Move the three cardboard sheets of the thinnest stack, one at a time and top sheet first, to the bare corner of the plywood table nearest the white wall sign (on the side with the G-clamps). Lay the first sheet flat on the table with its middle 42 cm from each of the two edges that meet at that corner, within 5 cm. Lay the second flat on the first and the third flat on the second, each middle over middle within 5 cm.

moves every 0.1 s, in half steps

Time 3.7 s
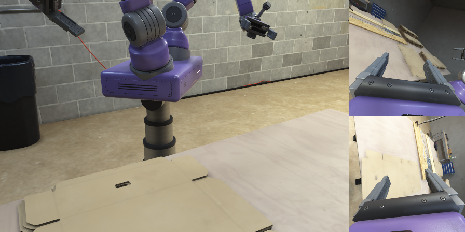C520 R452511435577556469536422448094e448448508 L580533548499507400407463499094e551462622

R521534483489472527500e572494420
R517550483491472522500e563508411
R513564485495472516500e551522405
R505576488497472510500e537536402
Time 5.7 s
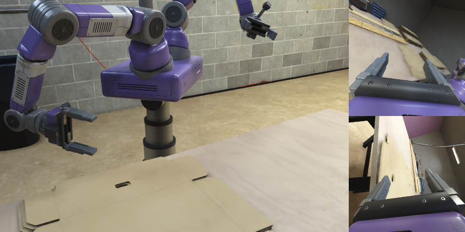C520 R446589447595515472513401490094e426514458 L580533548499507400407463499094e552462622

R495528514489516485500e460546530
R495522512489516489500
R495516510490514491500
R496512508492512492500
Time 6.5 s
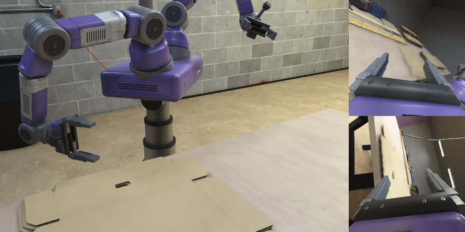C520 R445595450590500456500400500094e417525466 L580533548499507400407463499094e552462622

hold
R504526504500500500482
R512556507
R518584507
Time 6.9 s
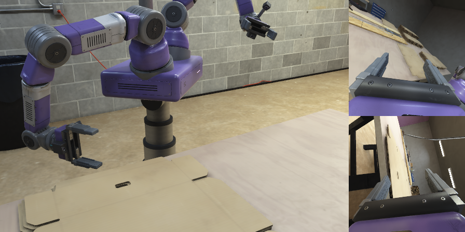C520 R446603451590500456500400500094e417531466 L580533548499507400407463499094e552462622

R520596505
R516584501
R508562498
R504534498
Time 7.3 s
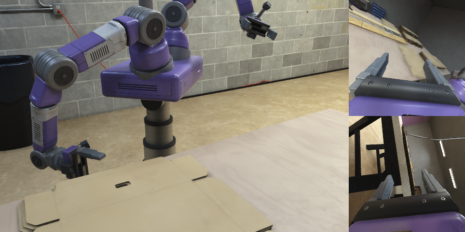C520 R449619451590499456500400500076e418547470 L580533548499507400407463499094e552462622

R502512498
hold
hold
R503504486504500506500
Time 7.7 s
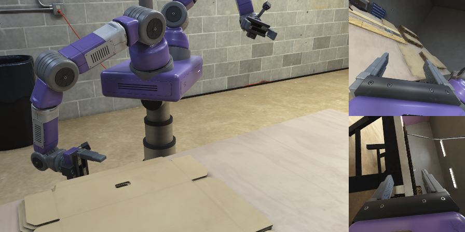C520 R449620451590500456500400500076e418548470 L580533548499507400407463499094e552462622

R506510472505500512500
R510514462507500516500
R510518460509500519500
R508516472507500512500
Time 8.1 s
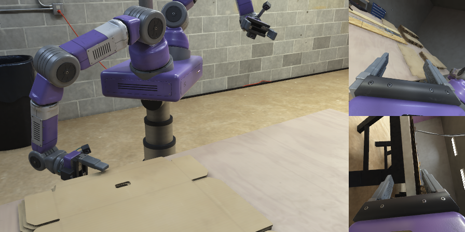C520 R451623443589513457512401494076e421544466 L580533548499507400407463499094e552462622

R503514488
R500508498
R500504500500500502500
hold
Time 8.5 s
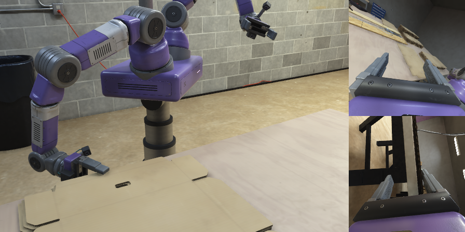C520 R452624443589514457513401494077e422544465 L580533548499507400407463499094e552462622

hold
R496504508
R493506516
R486506529
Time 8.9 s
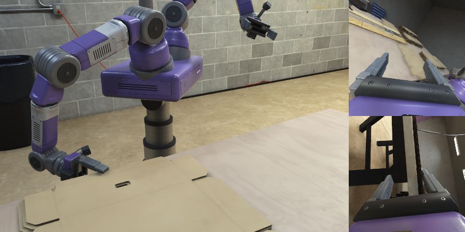C520 R451624444589514457513401494078e421545465 L580533548499507400407463499094e552462622

R482506539
R478506541
R480504541
R480504541
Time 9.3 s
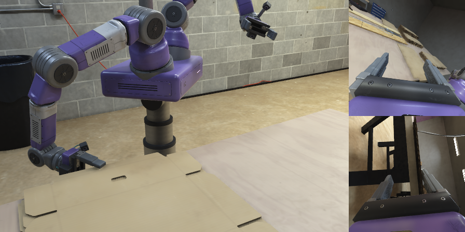C520 R447624451589514456513401494077e419545469 L580533548499507400407463499094e552462622

R482502535
R491492518500500498500
R502480500498500494500e502494494
R513468481495500490500
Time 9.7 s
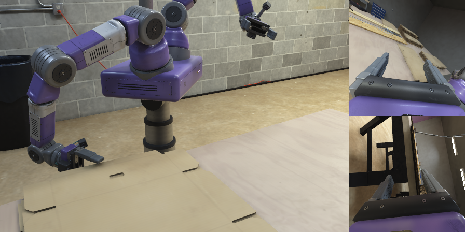C520 R446621454589511456510401495076e417545470 L580533548499507400407463499094e552462622

R520466471493500486500
R520468469491500485500
R515474475493500488500
R507484486
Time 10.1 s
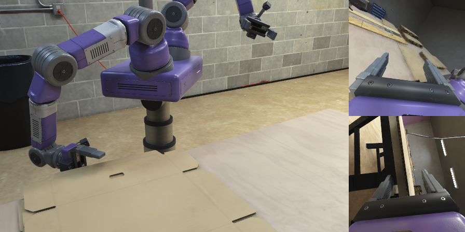C520 R450615448590500456500400500076e419544468 L580533548499507400407463499094e551462622

hold
R500500500
hold
R500500500500500500460
R500500500500500500460
R500500500500500500460
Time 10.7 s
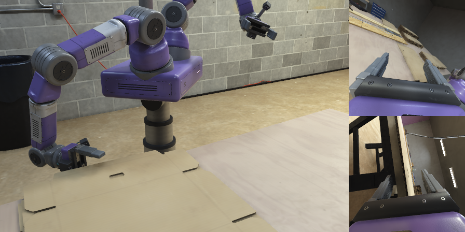C520 R450615448590500456500400500076e419543468 L580533548499507400407463499094e551462622

hold
R500500500500500500460
R500500500500500500460
R500500500500500500461
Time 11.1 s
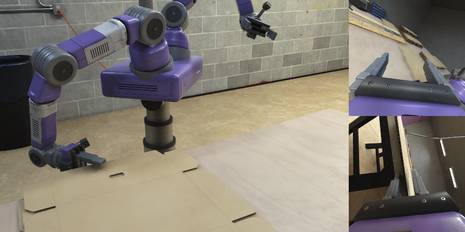C520 R450615448590500456500400500032e419543468 L580533548499507400407463499094e551462622

hold
hold
hold
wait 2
R502486500496500500500
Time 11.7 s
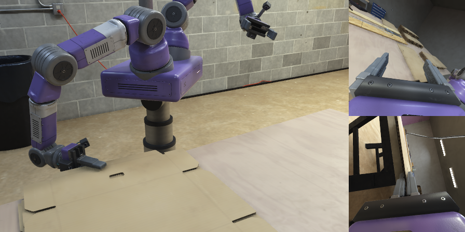C520 R450615448590500456500400500008e419543468 L580533548499507400407463499094e551462622

R504470502494500498500
R504462502492500498500
R504466502490498497500
R502478502490498497500
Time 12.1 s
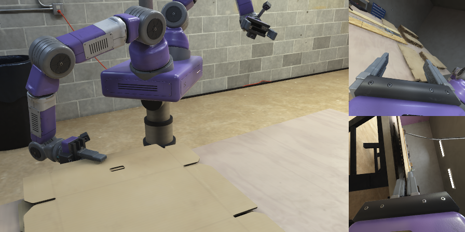C520 R450609448590499456500400503008e418538466 L580533548499507400407463499094e551462622

R502490500
R500496500496502496500
R500498500496500496500
R500498500494500496500
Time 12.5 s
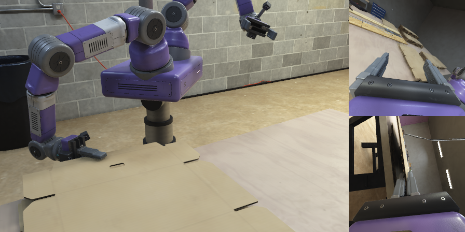C520 R450608449590498456500400504008e418537466 L580533548499507400407463499094e551462622

hold
R504500502 L500502498
R517500511 L502512492506498500500
R537498522496498498500 L503526482514498501500
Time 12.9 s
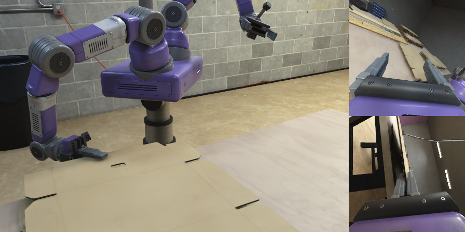C520 R452608449590497456499400505008e418538466 L580534547499509400407463497094e552462622

R562498535496496498500 L506544468522496499500
R582500546496496498500 L508558460530494500500
R591500551496496496500 L506564458532494500500
R593498553496496496500 L502564462534494500500
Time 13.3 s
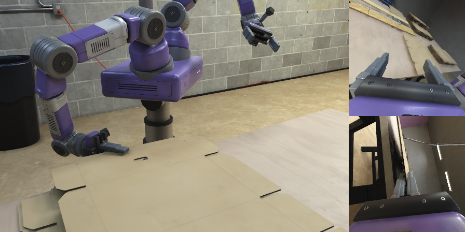C520 R468608458591496458499400506008e421538464 L582545540503528404408464487094e554462616

R593498553496496496500e523520483 L500562464534494500500
R593498553498494498500 L496558468534492500500
R593500553 L496558472534492500500
R593500553496496496500 L493556476534494498500
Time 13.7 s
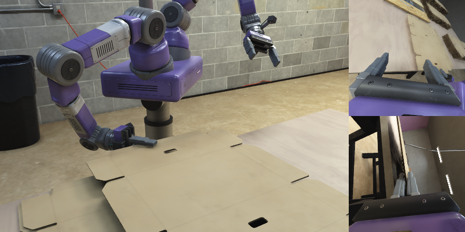C520 R486608469592496460498400505009e426543461 L581557533507548413408468476094e555462608

R593500555496496496500 L489550479532494498500
R593498555 L485546485532494500500
R591498555496496498500 L481546489534492500500
R591498555 L480546491534492500500
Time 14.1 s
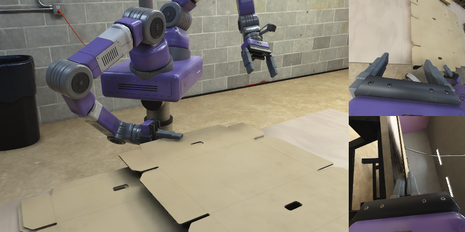C520 R508608482592495462497400506009e431554461 L578569529511570429410477463094e554461598

R591500555 L478542495532494500500
R591500555498498498500 L476538501532494500500
R591498557 L472532508534494500500
R591498557 L469528512534494500500
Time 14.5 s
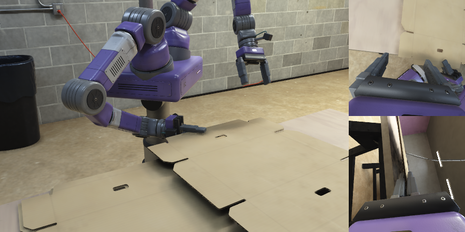C520 R528608494593495463497400506009e438568465 L573578529514585449412487455094e548460585

R589498555 L469524514532494500500
R589500555 L469524516530494500500
R585502557 L475518515526494499500
R579504558 L483512509518496499500
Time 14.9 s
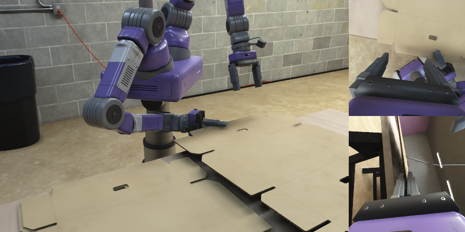C520 R547608506593495463497400505009e449583473 L567583532515594470414498449094e540459574

R565506550496498498500e569542524 L492506504510498499500
R552506541e615520484
R546506535498498498500e660500463 L500500500500500500500
R546512535500498500500e676486473
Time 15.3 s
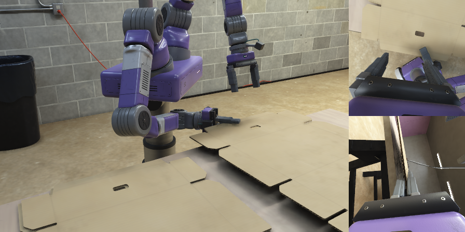C520 R558610515593495463497400506009e473589474 L565583532516595474414501448094e538459571

R544518532502498502500e665478493
R533522524504498502500e622480507
R519526513504498500500e576484508
R508522504e542490506
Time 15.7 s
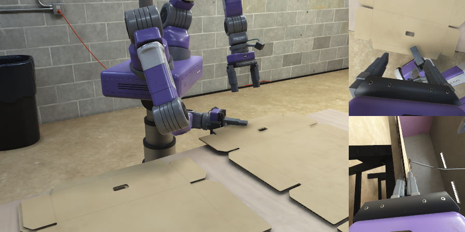C520 R566615520593499463499400501008e499586475 L566583532516595474414500448094e538458571

R504516504500498500500e524494503
Re512496499
R500502500
R498500500500498500500
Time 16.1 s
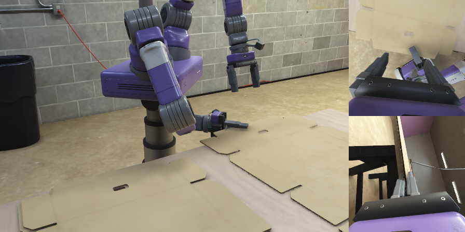C520 R567617521593499463500400501008e502585475 L566583532516595474414500448094e538459571

hold
R500500500502500500540
R502500500502500500540
R500500500500500500540
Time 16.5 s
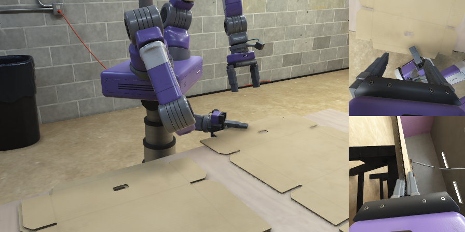C520 R566617521593500463500400500010e502585475 L566583532516595474414500448094e538459571

R500500500500500500540
R500500502500498500540
R500500500500498500540
R500500500500500500529
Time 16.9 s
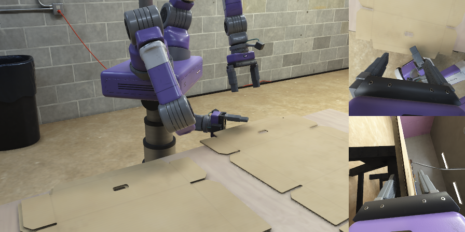C520 R566617521593500464500400500065e502585475 L566583532516595474414500448094e538459571

hold
hold
hold
hold
R484500495500498500500
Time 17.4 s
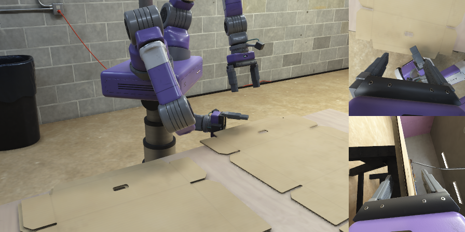C520 R566617521593500464500400500076e502585475 L566583532516595474414500448094e538459571

R465500488500494500500
R441500477500492500500e466484466
R426500468500492500500e428486458
R414504459500494500500e394488456 L500504500
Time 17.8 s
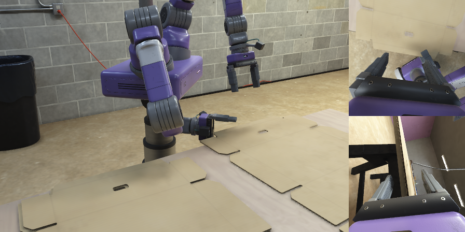C520 R555617516595500468500400500076e494582469 L566583532516595474414500448094e538458571

R408508453500496500500e376484461 L498510502
R405508447e378476467 L496534508
R405508445e385466474 L491564514
R405510443e405460479 L491586518
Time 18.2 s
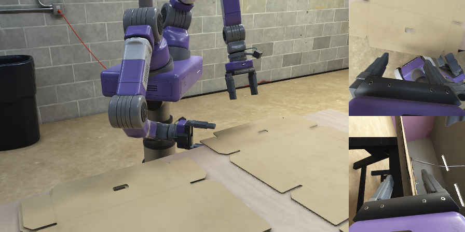C520 R532619504595500470500400500076e468577461 L564593534516595474414500448094e538463563

R405510441e409456485 L491592518
R405510443e419456488 L491592520
R405510445e436458491 L489586517
R405508443e434456496 L496564508
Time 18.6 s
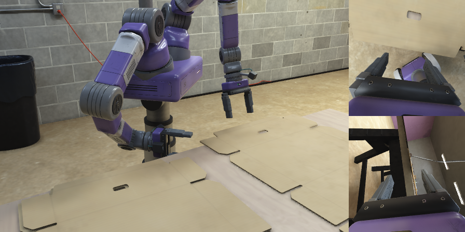C520 R514621493596500470500400500076e451567458 L562610538516595474414500448094e539481546

R405510441e434456502 L502540498
R403508443 L507518488
R405506443500504500500e443464513 L511504479
R407504439500506500500e441466519 L518500469e498502498
